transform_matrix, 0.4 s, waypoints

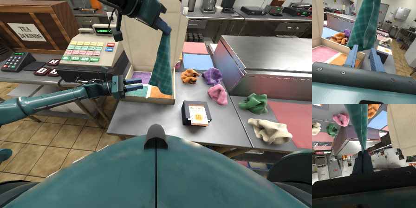R 497 -33 380, 47 -67 -57, 82 57 0, 2. L 479 76 170, 22 -98 0, -98 -22 0, 31. Base. Head 0 52. Camera 104 0 495, 62 0 -79, 0 -100 0
right matrix: -0.323 0.824 0.466 0.497 0.474 0.567 -0.674 -0.033 -0.820 0.003 -0.573 0.380; gripper: 0.002
left matrix: 0.000 -0.976 0.217 0.479 -0.001 -0.217 -0.976 0.076 1.000 0.000 -0.001 0.170; gripper: 0.031
base: 0.000 0.000 0.000
head: 0.001 0.908

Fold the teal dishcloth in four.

right matrix: -0.324 0.823 0.466 0.497 0.473 0.568 -0.674 -0.033 -0.820 0.002 -0.573 0.380; gripper: 0.000
left matrix: -0.001 -0.998 0.069 0.482 -0.001 -0.069 -0.998 0.060 1.000 -0.001 -0.001 0.169
head: -0.002 0.906
